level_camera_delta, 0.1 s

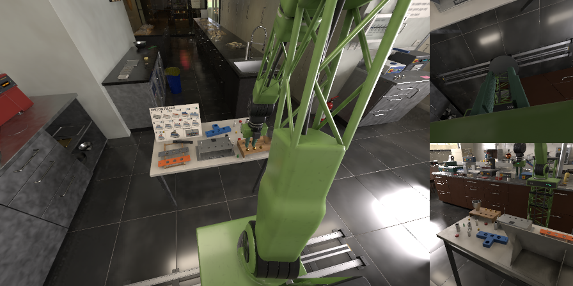R 183 555 511, 0 100 -1, 98 1 18, 25. Base. Camera 938, 0 72 69, 100 0 0

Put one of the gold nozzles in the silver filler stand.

R512537538500496499500
